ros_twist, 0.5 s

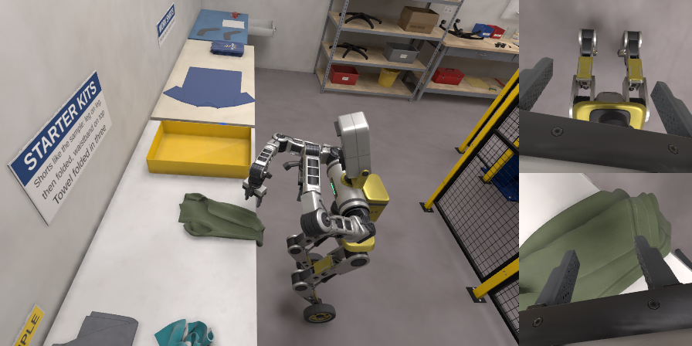R 465 -46 936, 0 0 -100, -78 63 0, 61. L 276 33 1121, 0 0 -100, -18 -98 0, 107. Base. Camera 584 882 2010, -10 -72 -68, -99 4 11

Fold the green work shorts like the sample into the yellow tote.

right_twist: {linear: {x: 0.021, y: 0.058, z: -0.064}, angular: {x: 0.00, y: 0.00, z: 0.47}}
right_gripper: {position: 0.061}
left_twist: {linear: {x: 0.000, y: 0.000, z: 0.000}, angular: {x: 0.00, y: 0.00, z: 0.00}}
left_gripper: {position: 0.107}
cmd_vel: {linear: {x: 0.000, y: 0.000}, angular: {z: 0.000}}
